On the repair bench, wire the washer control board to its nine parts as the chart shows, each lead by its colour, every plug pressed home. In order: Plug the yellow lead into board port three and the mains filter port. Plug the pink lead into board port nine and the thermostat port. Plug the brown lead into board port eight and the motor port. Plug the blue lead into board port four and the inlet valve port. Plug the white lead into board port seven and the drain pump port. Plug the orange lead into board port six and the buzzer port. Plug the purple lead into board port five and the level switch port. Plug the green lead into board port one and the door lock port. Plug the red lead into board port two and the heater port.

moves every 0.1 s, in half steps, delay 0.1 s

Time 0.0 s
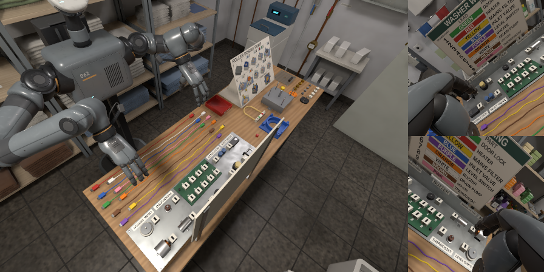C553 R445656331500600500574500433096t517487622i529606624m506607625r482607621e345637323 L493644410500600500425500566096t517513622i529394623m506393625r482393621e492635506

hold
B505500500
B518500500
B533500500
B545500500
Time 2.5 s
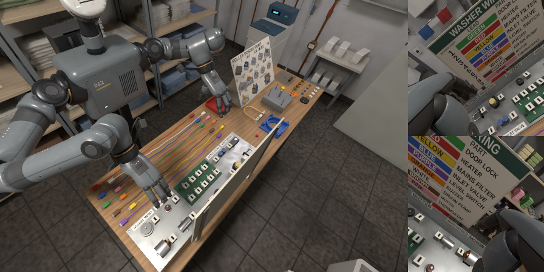C553 R467649312500600500574500433096t517487622i529606623m506607625r482607621e367632304 L514638391500600500425500566096t517513622i529394623m506393625r482393621e514630486

R502456499e502462499 L500456500e501462498
R500460500e500460500 L500460500e499462498
R500460500e500458500 L500460500e500458500
R498462501e500462500 L500462500e500462500
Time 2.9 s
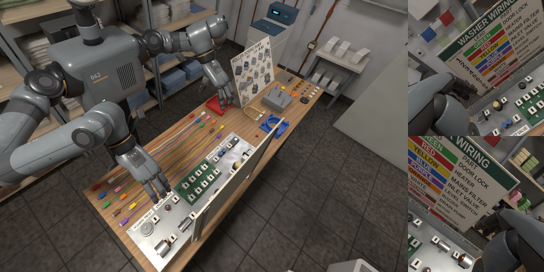C553 R467638311500600500574500433096t517487622i529606623m506607625r482607621e367620304 L514626391500600500425500566096t517513622i529394623m506393625r482393621e514618486

R498466501e500466500 L500464500e499464502
R500462500e500462500 L500462500e500462500
R500464500e500464500 L500464500e500464500
R500466500e500466500 L500466500e500466500
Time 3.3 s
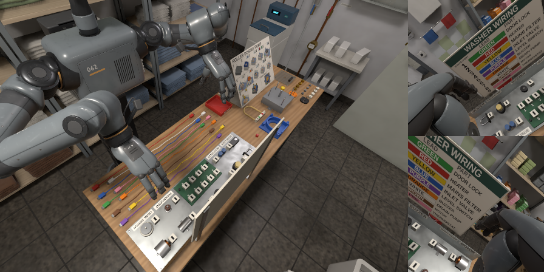C553 R467630311500600500574500433096t517487622i529606623m506607625r482607621e367612304 L514618391500600500425500566096t517513622i529394623m506393625r482393621e514610486

R500466500e500466500 L498466501e500466500
R500466500e500466500 L498466501e500466500
R500466500e500466500 L500468500e500466500
R500472500e500470500 L500472500e499470502
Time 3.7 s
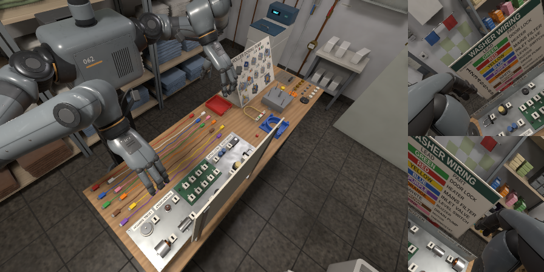C553 R467623311500600500574500433096t517487622i529606623m506607625r482607621e367606304 L514612391500600500425500566096t517513622i529394623m506393625r482393621e514604486

R500482500e496474501 L500482500e497474505
hold
hold
hold
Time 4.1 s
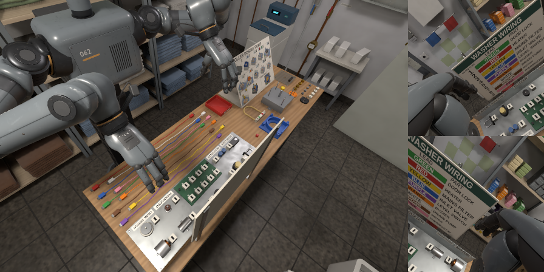C553 R467620311500600500574500433096t517487622i529606623m506607625r482607621e367601304 L514609391500600500425500566096t517513622i529394623m506393625r482393621e514599486

hold
hold
hold
Lm500513500r500505501
Lm500539491r502527499
